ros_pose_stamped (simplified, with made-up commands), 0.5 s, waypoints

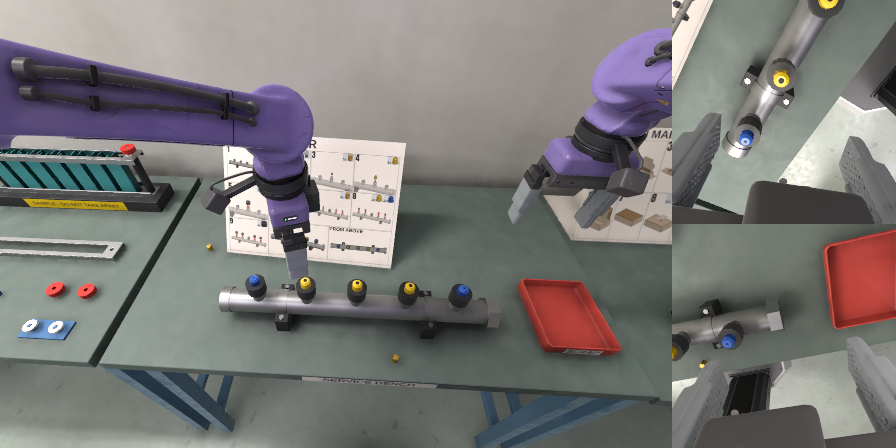R 502 -303 288, 0 0 -100, 0 -100 0, 94. L 443 102 246, 0 0 -100, -94 -35 0, 94. Base. Head 5 46. Camera 130 6 627, 69 6 -72, 8 -100 0
right_pose: {position: {x: 0.5023, y: -0.3034, z: 0.2878}, orientation: {x: -1.000, y: 0.000, z: 0.000, w: 0.000}}
right_gripper: {position: 0.0940}
left_pose: {position: {x: 0.4429, y: 0.1023, z: 0.2465}, orientation: {x: -0.822, y: 0.569, z: 0.002, w: 0.001}}
left_gripper: {position: 0.0940}
base: {forward: 0.0000, left: 0.0000, turn_left: 0.000}
head: {pan: 0.079, tilt: 0.804}

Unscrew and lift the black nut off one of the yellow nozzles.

left_pose: {position: {x: 0.4435, y: 0.0986, z: 0.2304}, orientation: {x: -0.642, y: 0.767, z: 0.001, w: -0.001}}
base: {forward: 0.0000, left: 0.0000, turn_left: 0.001}
